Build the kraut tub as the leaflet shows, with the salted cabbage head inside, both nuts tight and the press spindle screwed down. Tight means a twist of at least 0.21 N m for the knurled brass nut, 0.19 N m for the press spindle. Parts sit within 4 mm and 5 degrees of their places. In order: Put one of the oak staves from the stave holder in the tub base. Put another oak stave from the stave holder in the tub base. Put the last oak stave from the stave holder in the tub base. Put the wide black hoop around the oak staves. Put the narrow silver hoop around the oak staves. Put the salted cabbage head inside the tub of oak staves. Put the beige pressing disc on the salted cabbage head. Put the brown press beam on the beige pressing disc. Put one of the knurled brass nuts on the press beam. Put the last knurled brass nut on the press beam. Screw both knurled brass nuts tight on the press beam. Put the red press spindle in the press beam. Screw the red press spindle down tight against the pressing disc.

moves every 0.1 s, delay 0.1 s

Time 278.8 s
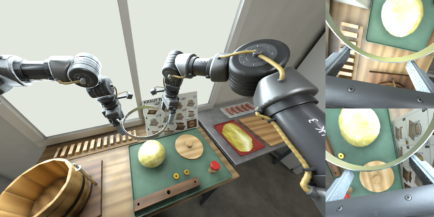C538 R504602361485599495470501595107e555523315 L450602344515599506531501405107e387523313

L512496503
hold
hold
B500500505
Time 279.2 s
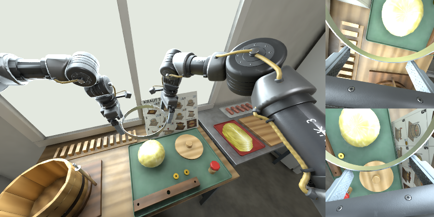C538 R503601361486599494470501595107e553522314 L450601344515599506531501405107e386522312

B500500514
B500500526
L509498502 B500500537
R484499495 B500500547
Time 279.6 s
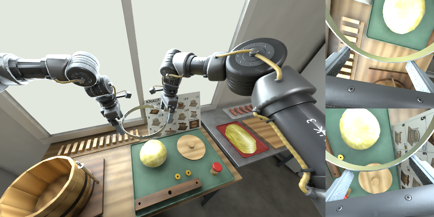C538 R503601361485599494470501595107e552522315 L449601344515599506531501405107e385522312

B500500555
R485500495 B500500562
R486500495 B500500570
L511497502 B500500575
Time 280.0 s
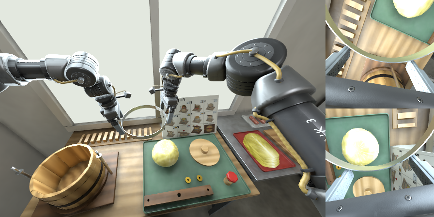C538 R503601361485599494470501595107e552523314 L449602344515599506531501405107e386522311

B500500578
B500500580
B500500580
B500500580
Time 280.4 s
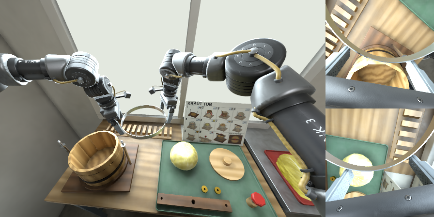C538 R503601361485599494470501595107e552523314 L449602344515599506531501405107e386522311

B500500578
B500500574
B500500569
B500500563
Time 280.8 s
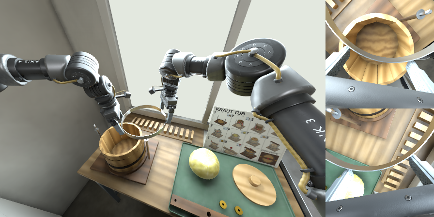C538 R503601361485599494470501595107e552523314 L449602344515599506531501405107e386522311

B500500555
B500500547
B500500537
R489500495 L514497502 B500500526
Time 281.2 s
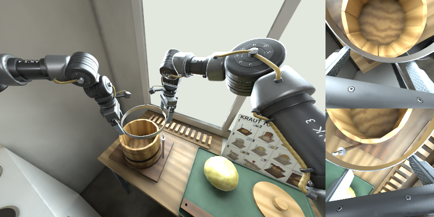C538 R503601361486599494470501595107e552523315 L449602344515599506531501405107e386523311

B500500516
R490500496 L515497503
hold
L513497503
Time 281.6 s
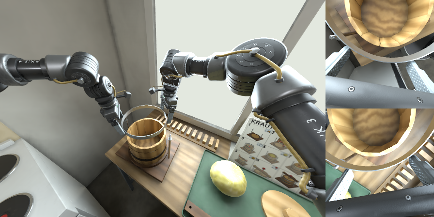C538 R503601361486599495470501595107e553523315 L450602344515599506531501405107e386522312

hold
R486499495
hold
hold
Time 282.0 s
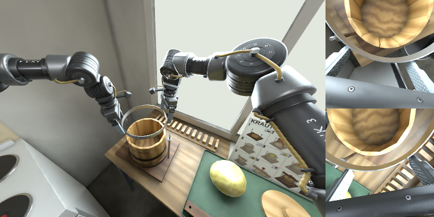C538 R503601361485599495470501595107e553522315 L450602344515599506531501405107e386522312

hold
R488504496 L511501502
R488509496 L510506502
R489518495 L510515502
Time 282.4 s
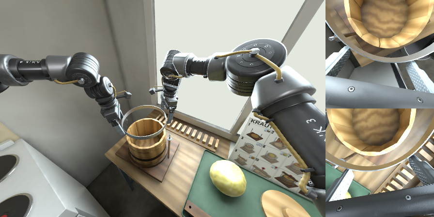C538 R503602361485599495470501595107e553523315 L449602344515599506531501405107e386523312

R489525495 L510523502
R490529496 L511527502
R490528496 L511526502501501496500
R489521495 L511519502
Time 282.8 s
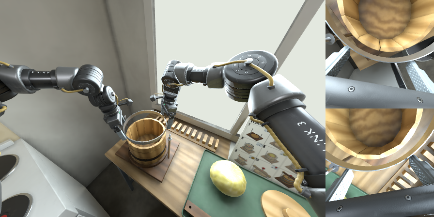C538 R504613361485599494470501595107e554529317 L450613344515599506531501405107e385529314

R489512495 L510510502
R489505495500500504500 L510503502
hold
hold
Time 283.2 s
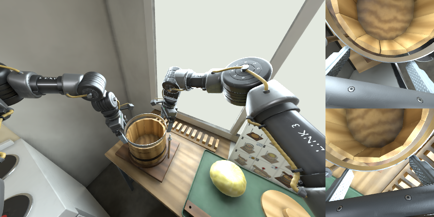C538 R504618361485599495470501596107e555533318 L450618344515599506530501405107e386533315

hold
R489499495502499505500 L510497501503500497500
R488499493504499506500 L510497499505500497500
R489499493504499506500 L511498499506500497500
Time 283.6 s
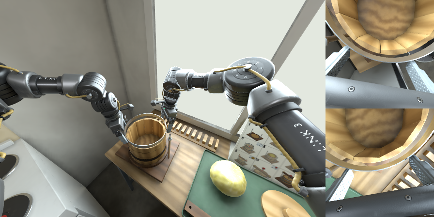C538 R504618360484599497470498595107e557533318 L450618343514599508530503405107e386532315

R489500494504499506500 L511499500505501497500
R489503495 L510502501503501497500
R488506496 L510504502
R489506498499499505500 L510502503500500497500
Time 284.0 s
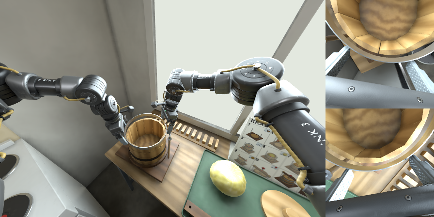C538 R504619360482598501470493595107e562533319 L450619343513598513530508405107e385533316

R489504499499499506500 L511499504500501498500
R490503499498499506500 L511497504499501498500
R490503498498499506500 L511497504499501498500
R488503498497499506500 L510498503498500498500
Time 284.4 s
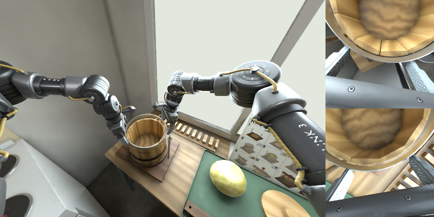C538 R504621360480598499470494595107e562535319 L450619343511599511530507405107e388533317

R487503497497499506500 L509499503498500498500
R487503497497499506500 L509500503498501497500
R488503497497500505500 L509500503498501497500
R487502496497499504500 L509500502498500496500
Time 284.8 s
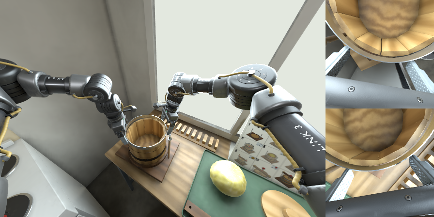C538 R504623361477597496470497595107e562537320 L450620344508599507530504405107e390532318

R487502496497499504500 L508501501498500496500
R486502495497500503500 L508501501498500495500
R487501495497500503500 L508501501498500495500
R488500495497500503500 L509501501498500494500
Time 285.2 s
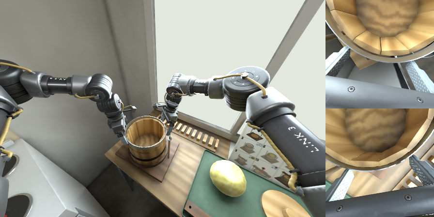C538 R503625360478597492470501595107e559539320 L449621343509600503531500405107e390533318

R489500495497500502500 L509501501
R489500495 L510501500499500494500
R489500495499500502500 L510501501
R489499496501500502500 L510502501502500495500
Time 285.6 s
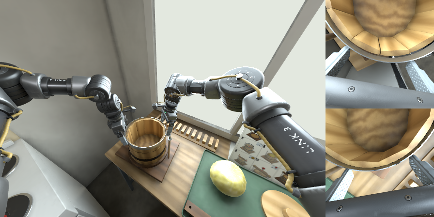C538 R503625360480597489470505595107e556539320 L449622343511599500531497405107e389534318

R489498496502500502500 L510502502504500494500
R490496497503500501500 L511502502505501493500
R490495497503500501500 L511501503505501493500
R489496497502500502500 Le495500497
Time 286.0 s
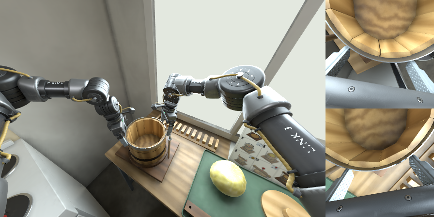C538 R503625360483598493470502595107e556538320 L449624343514599504531500405107e387536317

hold
hold
hold
hold
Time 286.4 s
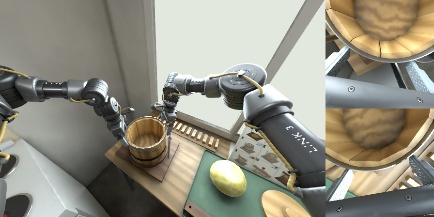C538 R503624360484599494470501595107e555537319 L449624343515599505531501405107e386536316

R488504496 L511503502
R488509495 L511508502
R488511496 L512509502
R487509496 L512507503
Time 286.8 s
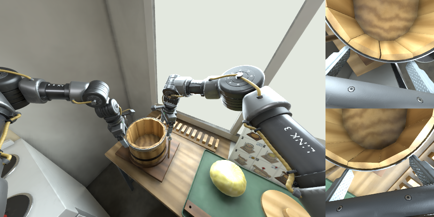C538 R504627360485599495470501595107e556538320 L450627343515599505531501405107e386537317

R487508496 L511506502
R487507495 L511505502
R487504495 L511502502
R487501496
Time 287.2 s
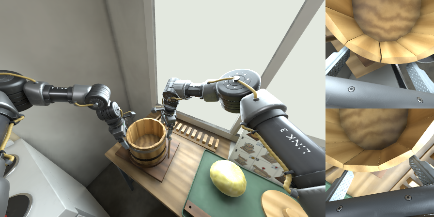C538 R504630360485599495470501596107e555541320 L450630343515599505530500405108e387540318

L511500503
hold
hold
R497500499 L501499500
R505498502 L493497497
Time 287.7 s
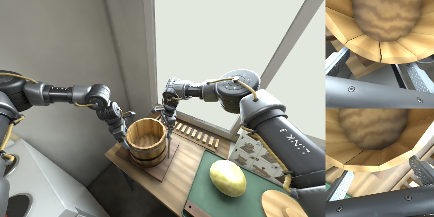C538 R503630360484599494470501595107e555541320 L449630343515599505530500405108e386540318

R508491502501500503500 L492487496
R508483500501502502460 L496476497
R513484495500507501460 L502464497500498499500
R523491491500514499460 L508460493500496500460
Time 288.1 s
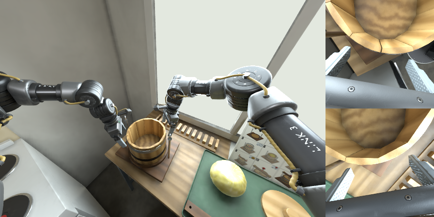C538 R506626360481598495472499596103e561539320 L447623342518598506530500405106e382538314

R534497487500522498460 L520468486499490501460e514475502
R543500483500527498460 L533481477499484502460e528478511
R550502479500531498500 L542495470498479503460e542484520
R553501478499533497500 L547503468498477503460e553488524
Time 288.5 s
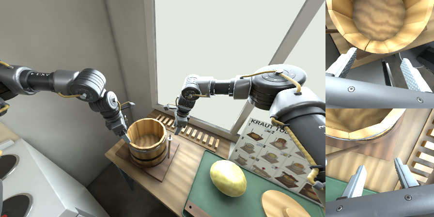C538 R522625354483599502506499600047e578537319 L457612335516598509547500412078e387528315

R553501478499534497500 L550507470498475502471e564489524
R552501477498535497500 L551507474498474502500
R553501476498535497500 L554506480497473502500
R554501476497534497500 L557506487497473502500
